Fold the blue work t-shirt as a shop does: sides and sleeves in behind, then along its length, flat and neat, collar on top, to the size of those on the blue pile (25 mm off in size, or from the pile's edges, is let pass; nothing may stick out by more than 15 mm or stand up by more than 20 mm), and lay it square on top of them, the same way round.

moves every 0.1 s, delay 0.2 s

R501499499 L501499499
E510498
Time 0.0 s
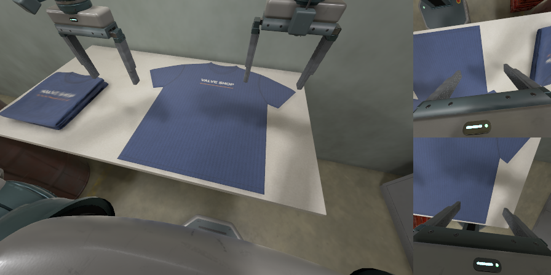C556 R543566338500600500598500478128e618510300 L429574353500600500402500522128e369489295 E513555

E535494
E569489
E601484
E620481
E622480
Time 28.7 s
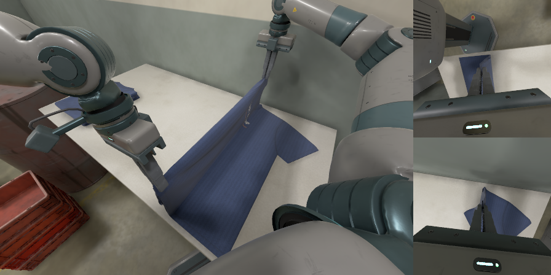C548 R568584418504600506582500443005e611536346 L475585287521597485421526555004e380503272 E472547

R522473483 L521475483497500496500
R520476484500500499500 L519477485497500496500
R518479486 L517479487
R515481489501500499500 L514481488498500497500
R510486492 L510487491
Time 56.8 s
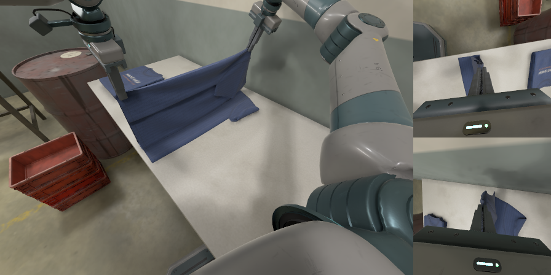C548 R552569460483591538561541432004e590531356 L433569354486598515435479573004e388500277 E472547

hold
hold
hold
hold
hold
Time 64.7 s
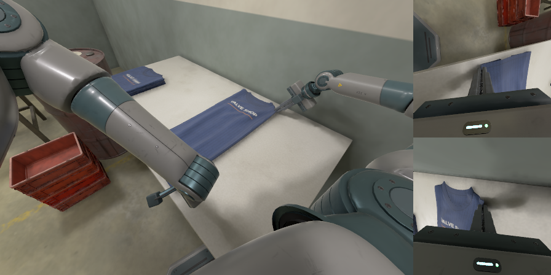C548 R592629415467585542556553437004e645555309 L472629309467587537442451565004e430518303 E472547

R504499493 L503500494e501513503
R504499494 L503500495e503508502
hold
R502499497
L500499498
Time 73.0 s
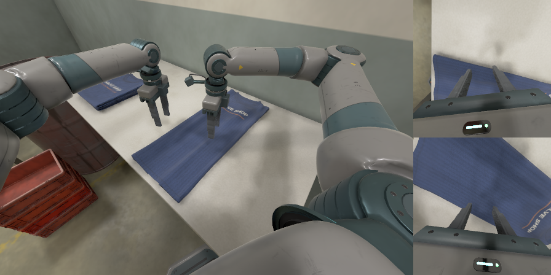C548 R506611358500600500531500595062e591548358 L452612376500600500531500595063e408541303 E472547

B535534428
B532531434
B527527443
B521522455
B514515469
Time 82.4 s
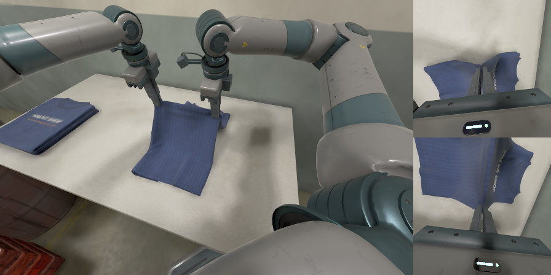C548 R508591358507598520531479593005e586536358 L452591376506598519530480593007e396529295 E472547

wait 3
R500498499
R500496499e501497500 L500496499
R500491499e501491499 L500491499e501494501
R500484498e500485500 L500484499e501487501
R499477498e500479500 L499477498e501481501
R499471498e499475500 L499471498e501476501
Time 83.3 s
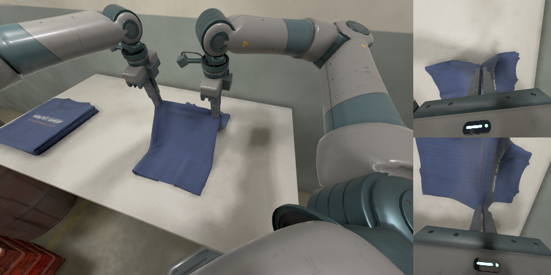C548 R508590358507598520530479593005e586536358 L452590375506598519530480593007e396530295 E472547

R499466498e499472500 L499466498e502473501
R500467499e499472500 L500466499e502472501
R500467499e500472500 L500467499e502472501
R500471499e500473500 L500471499e502474501
R500472498e500475500 L499472499e501476501
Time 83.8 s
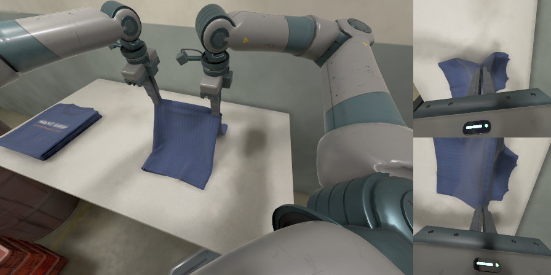C548 R508589358507598520530479593005e586535358 L452589375506598519530480593007e396530295 E472547

R499474498e500476501 L499474498e501477501
R499474498e499476501 L499473498e501477501
R499474498e499476501 L500473498e501476501
R500473498e500475501 L500473498e501476502
R500471498e500474501 L500472499e501474502
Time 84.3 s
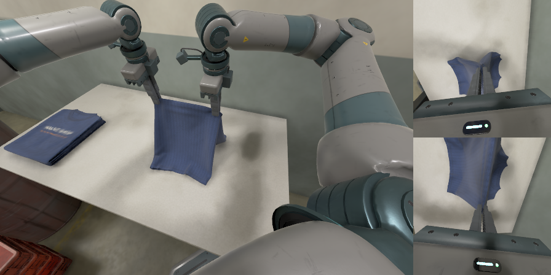C548 R508588358507598520530479593005e586535358 L452588375506598519531480593007e396529295 E472547

R500468499e500471500 L500469498e502472501
R500470499e500473500 L500471498e502474501
R499472499e500475500 L499472498e502476501
R499476498e499478501 L499475498e501479501
R499476498e499478501 L499476499e501478502
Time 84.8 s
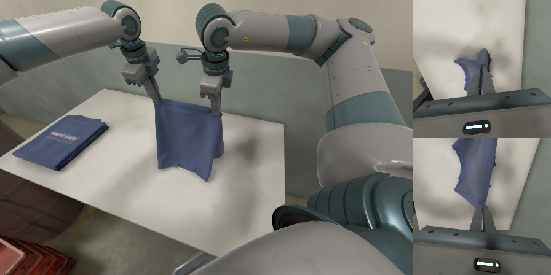C548 R508588358507598520530479593005e586535358 L452588375506598519530480593007e396529295 E472547

R500474498e500476501 L499473499e501476502
R500470498e500473501 L500470498e501473502
R500468498e500471500 L500468498e502471501
R500470498e500473500 L500470498e502474501
R499472498e499475500 L500473498e502476501
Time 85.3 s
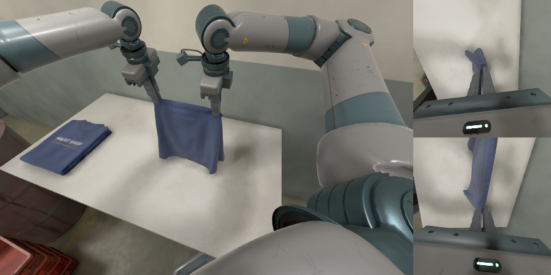C548 R508589358507598520530479593005e586535358 L452589375506598519531480593007e396530295 E472547

R499475498e499478501 L499475498e501479502
R499477499e500477501 L499477498e501478502
R499481499e500480501 L499480498e500480502
R500486498e500485501 L500486498e501486502
hold
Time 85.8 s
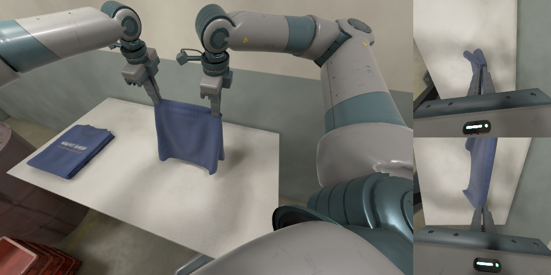C548 R508589358507598520530479593005e586535358 L452589375506598519531480593007e396530295 E472547

hold
hold
hold
hold
hold
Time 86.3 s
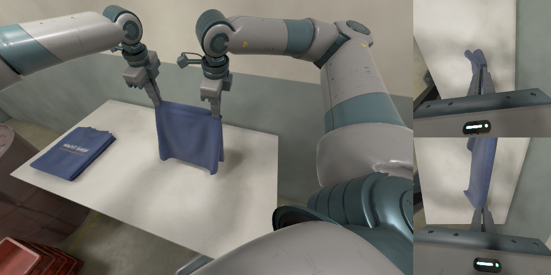C548 R508591358507598520530479593005e586535358 L452591375506598519531480593007e396529295 E472547

hold
L499498498
hold
hold
hold
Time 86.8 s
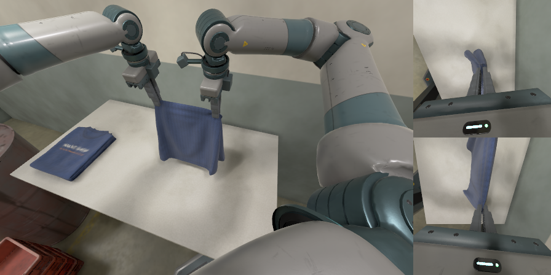C548 R508590358507598520530479593005e586535358 L452591375506598519531480593007e396529295 E472547

hold
hold
hold
hold
hold
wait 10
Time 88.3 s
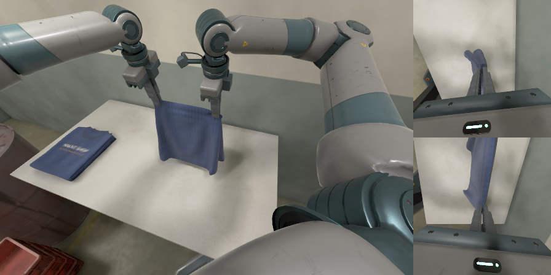C548 R508590358507598520530479593005e586535358 L452590375506598519531480593007e396529295 E472547

hold
hold
hold
hold
hold
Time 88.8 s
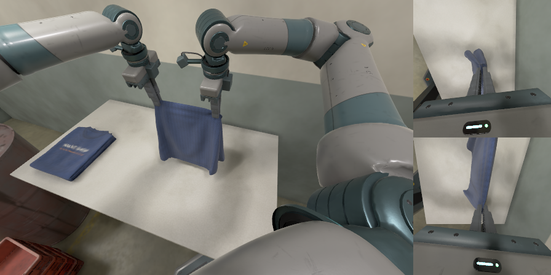C548 R508590358507598520530479593005e586535358 L452590375506598519531480593007e396529295 E472547

hold
hold
hold
hold
hold
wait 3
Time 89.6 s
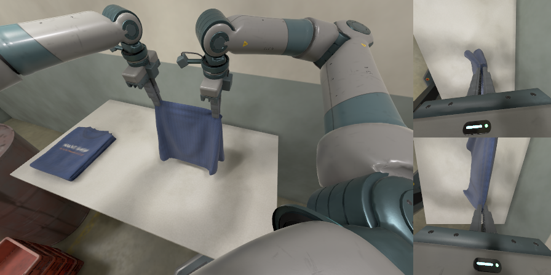C548 R508590358507598520530479593005e586535358 L452590375506598519531480593007e396529295 E472547

hold
hold
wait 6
R498498502 L499498502501500500500
R497498506501500500500 L497498506
R496498511502500500500 L496498510502500499500
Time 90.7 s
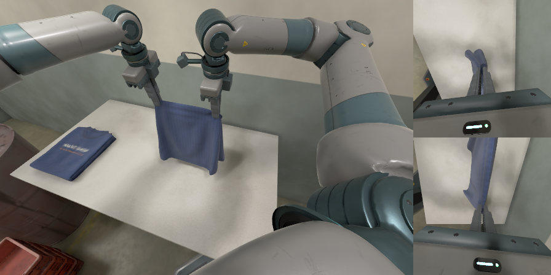C548 R508590358507598520530479593005e586535358 L452590375506598519531480593007e396529295 E472547

R496499513 L495499513502500499500
R496499516503500499500 L495499515503500499500
R495498517 L495498517
R494498519503500499500 L495498519503500499500
R494498519503499499500 L494498520504499499500
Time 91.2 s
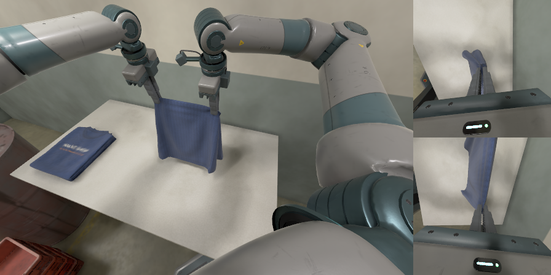C548 R507590363507597522530477593005e585535358 L451590380507597521530477593007e397531296 E472547

R494498521504499499500 L493498521
R494498521504500499500e493494501 L493498521504500499500
R493498523504500499500e493488500 L493498522504500499500
R493498523504500499500e493488500 L493498522504500499500
R493498523504500499500e492493501 L493498523504500499500
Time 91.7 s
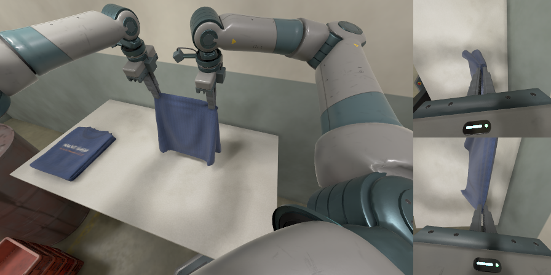C548 R504590371508596525530474592005e583536359 L449590389508596525530474592007e400532298 E472547

R493498523504500499500 L493498523504500499500
R494498523504500499500 L493498523504500499500
R494498523504500499500 L492498523504499499500
R494498522504500499500 L493498522504499500500
R494497522504500499500 L493498521504500500500
